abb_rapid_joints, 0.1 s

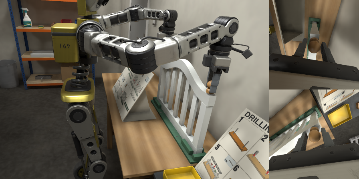R joints 89 65 -70 76 -95 108 -152, 465 -456 322, 0 0 -100, -31 -95 0, 41. L joints 106 11 -95 80 -74 91 152, 459 -2 321, 0 0 -100, 99 -11 0, 41. Torso joints 479. Base. Camera 43 -1019 588, 22 88 -41, 98 -21 5
T_ROB_R: MoveAbsJ [88.9,65.3,-70.0,76.5,-95.3,108.4,-151.5], vmax, fine, tool0;
T_ROB_R: g_MoveTo 40.9;
T_ROB_L: MoveAbsJ [105.9,10.8,-94.7,79.5,-74.3,91.3,152.1], vmax, fine, tool0;
T_ROB_L: g_MoveTo 41.0;
Set_torso [479.4];
Set_base [0.0,0.0,0.0];

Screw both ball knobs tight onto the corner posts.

T_ROB_R: MoveAbsJ [90.1,65.4,-71.5,76.5,-94.7,108.1,-157.4], vmax, fine, tool0;
T_ROB_L: MoveAbsJ [106.2,10.9,-94.9,79.5,-74.0,91.2,158.0], vmax, fine, tool0;
Set_torso [478.3];
Set_base [-0.1,0.0,0.0];
